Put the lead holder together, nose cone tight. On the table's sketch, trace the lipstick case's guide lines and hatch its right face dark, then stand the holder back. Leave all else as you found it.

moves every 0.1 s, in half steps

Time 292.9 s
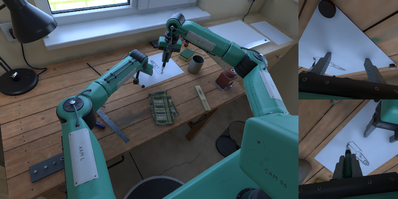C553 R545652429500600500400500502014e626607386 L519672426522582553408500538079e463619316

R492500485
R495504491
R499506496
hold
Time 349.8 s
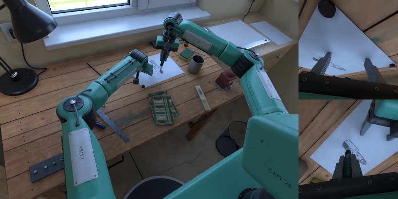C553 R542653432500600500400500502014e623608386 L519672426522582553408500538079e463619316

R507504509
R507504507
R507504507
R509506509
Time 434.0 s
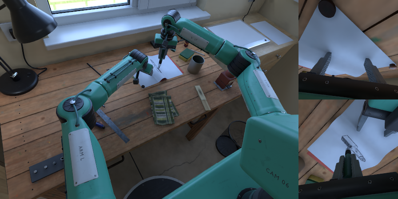C553 R540653435501600500400501502014e618607387 L519672426522582552408500538079e463619316

R496504497
R498506498
R500506498
R502506500
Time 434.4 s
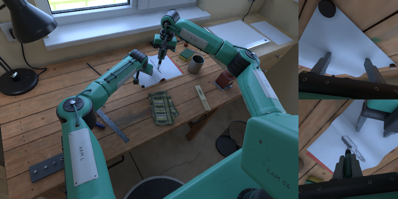C553 R540653435500600501400500502014e618608387 L519672426522582553408500538079e463619316

R508506503
R511506506
R513506506
R515506508
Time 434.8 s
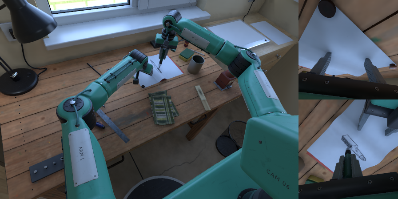C553 R541653436499600500400499502014e619608387 L519672426522582553408500538079e463619316

R513506506
R513506506
hold
hold
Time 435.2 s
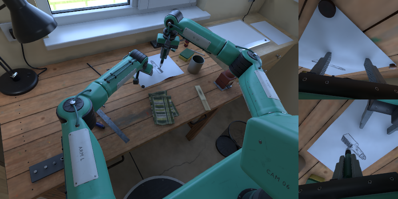C553 R543653437499600500400499502014e621608387 L519672426522582553408500538079e463619316

R504502501
R500498498
R489496490
R476496484
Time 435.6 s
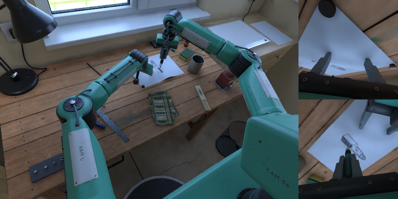C553 R542653436500600500400500502014e620608387 L519672426522582552408500538079e463619316

R478498487
R489502492
R496504497
R500506498
hold
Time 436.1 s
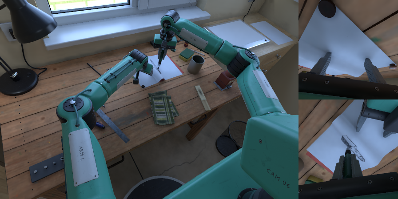C553 R539653435501600500400501502014e618608387 L519672426522582552408500538079e463619316

R504506501
R508506503
R514504504
R515506506
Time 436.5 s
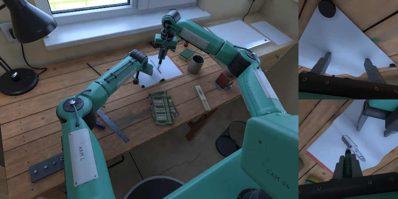C553 R541653436499600500400499502014e619608387 L519672426522582553408500538079e463619316

R513506506
R513506506
R513506506
R510506503
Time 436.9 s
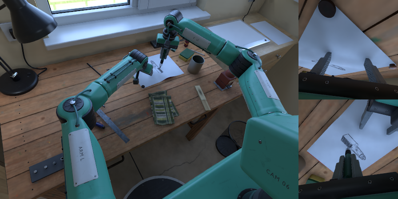C553 R543653437499600500400499502014e621608387 L519672426522582553408500538079e463619316

hold
R504500499
R500496498
R487494492
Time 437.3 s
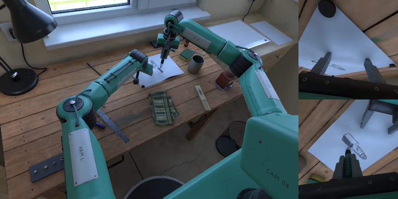C553 R543653437500600500400500502014e621608387 L519672426522582552408500538079e463619316

R476494486
R482496487e484494502
R491500493
R497504495
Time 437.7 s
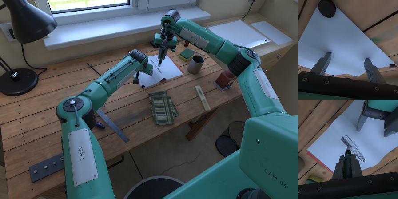C553 R540653435501600501400501502014e619607387 L519672426522582552408500538079e463619316

R498506498
hold
R502504500
R506504503
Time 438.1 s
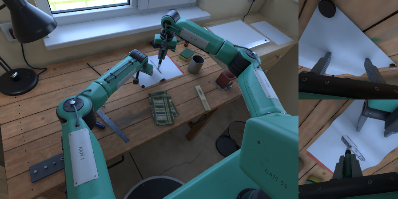C553 R540653435500600500400500502014e619607387 L519672426522582552408500538079e463619316

R512504504
R513504506
R513504506
R513506506
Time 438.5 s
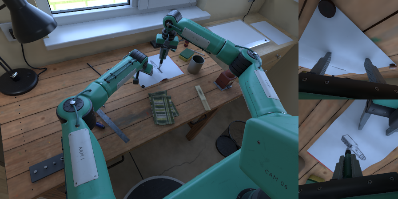C553 R542653436500600500400500502014e620607387 L519672426522582553408500538079e463619316

R511506506
R510506503
hold
hold
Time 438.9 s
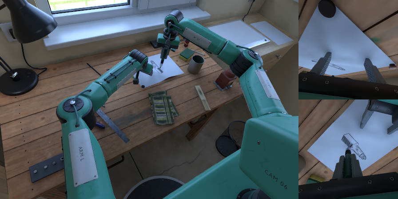C553 R543653437499600500400499502014e621607387 L519672426522582553408500538079e463619316

hold
hold
R502500498
R500496498
R487496490
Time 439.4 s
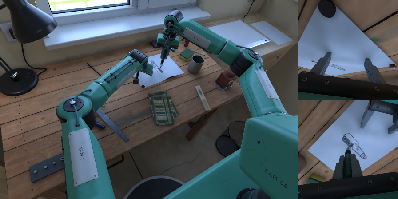C553 R543653437500600500400500502014e621607387 L519672426522582552408500538079e463619316

R476496484
R480498485
R489500492
R495504495
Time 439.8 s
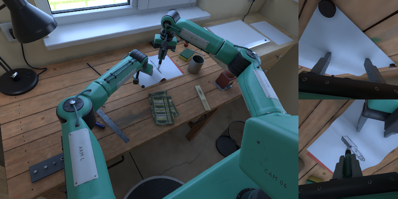C553 R540653435500600500400500502014e619607387 L519672426522582552408500538079e463619316

R498506498
hold
R502504500
R508506503
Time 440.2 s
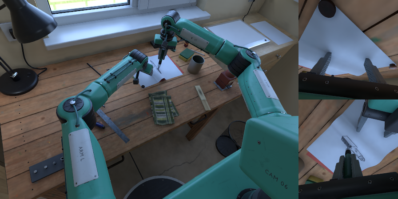C553 R540653435500600500400500502014e619607387 L519672426522582553408500538079e463619316

R512506504
R513506506
R515506508
R515506508
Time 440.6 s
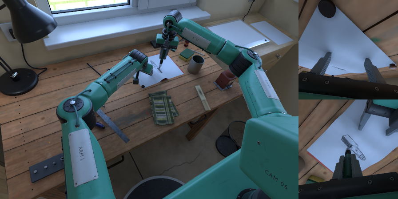C553 R542653436499600500400499502014e620607387 L519672426522582553408500538079e463619316

R513506506
R510506503
R506504503
R502500500
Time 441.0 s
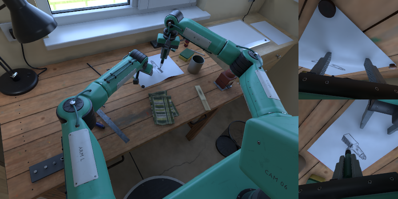C553 R543653437499600500400499502014e621607387 L519672426522582553408500538079e463619316

R498496498
R487494490
R478494483
R480498485
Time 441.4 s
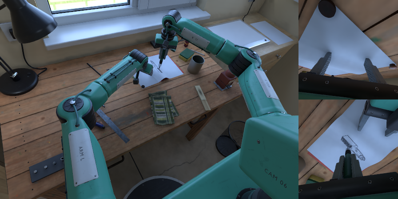C553 R540653435500600500400500502014e619607387 L519672426522582552408500538079e463619316

R489502492
R494504497
R498504498
hold
R502504500
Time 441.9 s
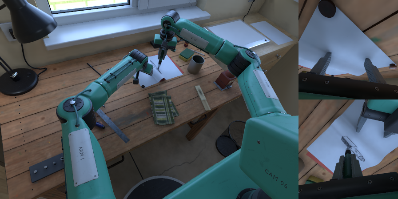C553 R540653435501600500400501502014e619607387 L519672426522582552408500538079e463619316

R508504503
R511504506
R513504506
R514504504
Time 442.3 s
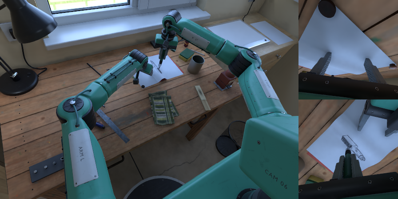C553 R541653436500600500400500502014e620607387 L519672426522582553408500538079e463619316

R514504504
R511504506
R508504503
hold
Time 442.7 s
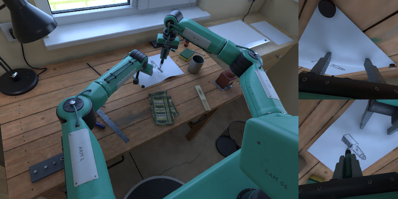C553 R543653437499600500400499502014e621607387 L519672426522582553408500538079e463619316

R504500499
R500496498
R487494490
R476494484
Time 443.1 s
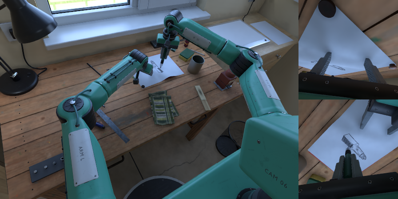C553 R542653436500600500400500502014e620607387 L519672426522582552408500538079e463619316

R480498487
R489502492
R497504495
R498506498
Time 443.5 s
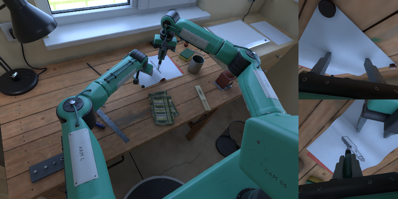C553 R540653435500600500400500502014e619607387 L519672426522582552408500538079e463619316

R500506498
R502506500
R508506503
R511506506
R515506506
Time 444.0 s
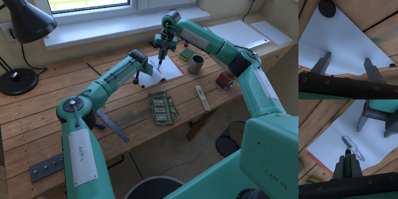C553 R540653435499600500400499502014e620607387 L519672426522582553408500538079e463619316

R515506508
R515504508
R513504506
R510504503
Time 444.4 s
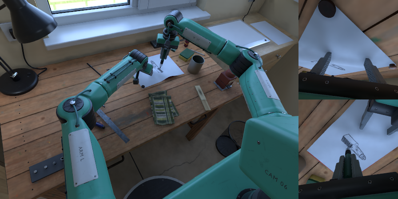C553 R543653437499600500400499502014e621607387 L519672426522582553408500538079e463619316

hold
R504500499
R501496496
R487494490
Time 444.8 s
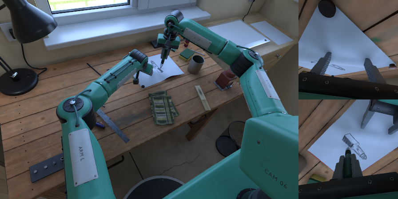C553 R544653437500600500400500502014e622607387 L519672426522582552408500538079e463619316

R476494484
R480498485
R489502492
R496504497
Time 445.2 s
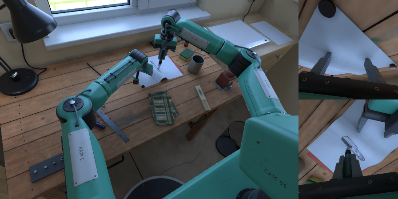C553 R540653435500600500400500502014e619607387 L519672426522582552408500538079e463619316

R498504498
R500504498
R502504498
R508504503
R511504506
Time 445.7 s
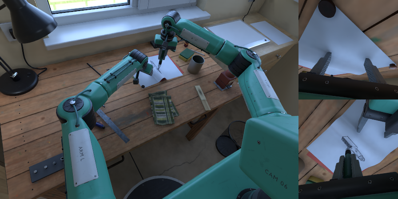C553 R540653435500600500400500502014e619607387 L519672426522582553408500538079e463619316

R513504506
R513504506
R513504506
R513504506
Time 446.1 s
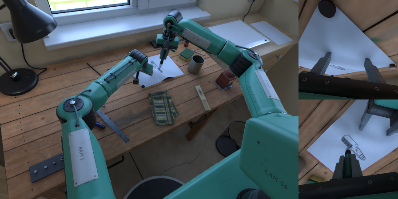C553 R542653436499600500400499502014e621607387 L519672426522582553408500538079e463619316

R510504503
hold
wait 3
R502504500
R502504502
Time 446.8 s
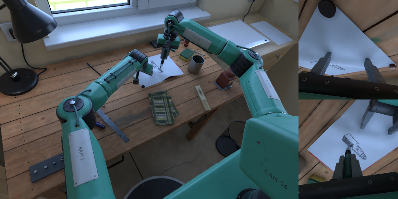C553 R543653437499600500400499502014e622607387 L519672426522582553408500538079e463619316

hold
R502504502
R502504502
R499504504
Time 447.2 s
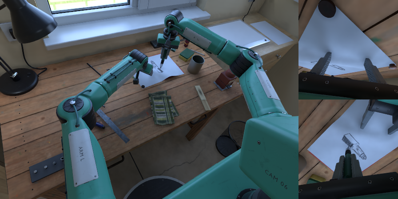C553 R543653437500600499400500502014e621607387 L519672426522582553408500538079e463619316

hold
hold
R502504502
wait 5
R500504502
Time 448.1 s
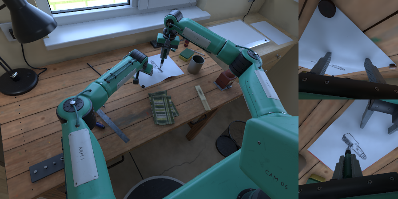C553 R543653437500600499400500502014e620607387 L519672426522582552408500538079e463619316

R499504504
hold
hold
R502506502
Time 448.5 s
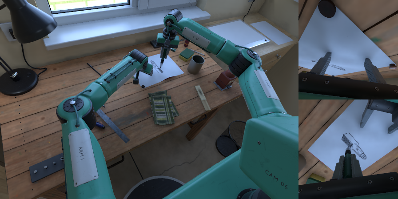C553 R543653438500600499400500502014e620607387 L519672426522582553408500538079e463619316

hold
R500506502
hold
hold
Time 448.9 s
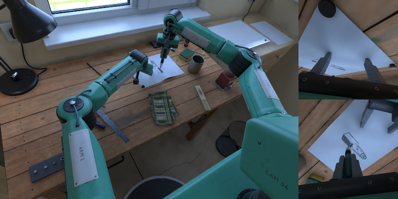C553 R543653438500600499400500502014e620607387 L519672426522582553408500538079e463619316

hold
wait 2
R499506504
hold
hold
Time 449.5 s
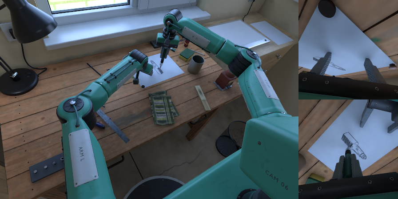C553 R543653438500600499400500502014e619607387 L519672426522582553408500538079e463619316

R499504504
hold
hold
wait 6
R498502500
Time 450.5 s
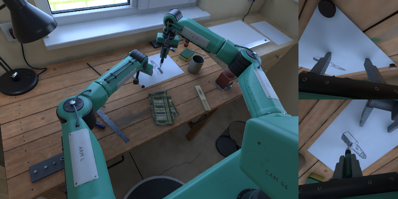C553 R543653439500600499400500502014e619607387 L519672426522582552408500538079e463619316

hold
R498500498
R498496498
R498494498
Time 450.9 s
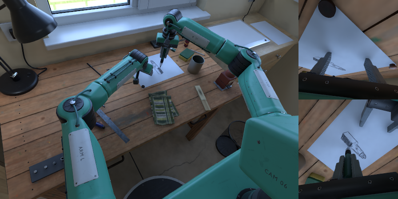C553 R543653439500600500400500502014e619607387 L519672426522582552408500538079e463619316

R498492500
hold
R498494498
hold
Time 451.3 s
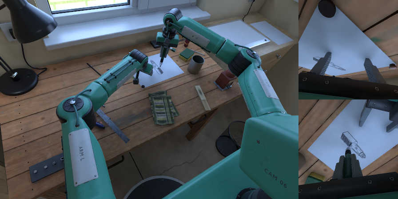C553 R542652439500600500400500502014e619606387 L519672426522582552408500538079e463619316

hold
R500498498
hold
R501498492
R500498484
R502498476
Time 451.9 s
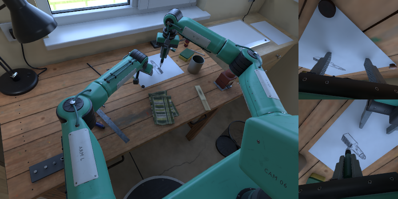C553 R542652437500600500400500502014e620606387 L519672426522582552408500538079e463619316

R502498474
R502498474
R502498472
R504500472
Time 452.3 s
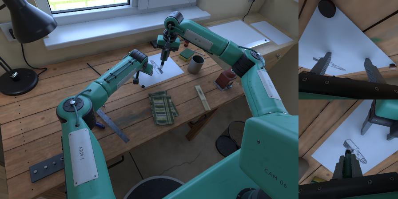C553 R543652431500600501400500502014e623607386 L519672426522582553408500538079e463619316

R506502475
R505504481
R502504484
hold
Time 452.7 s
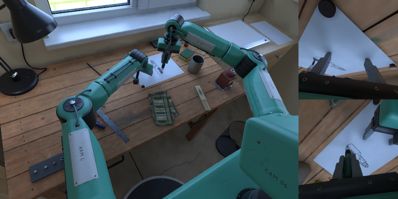C553 R544653427500600500400500502014e626608386 L519672426522582553408500538079e463619316

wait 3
R500498498
hold
hold
R501496496
R503494496
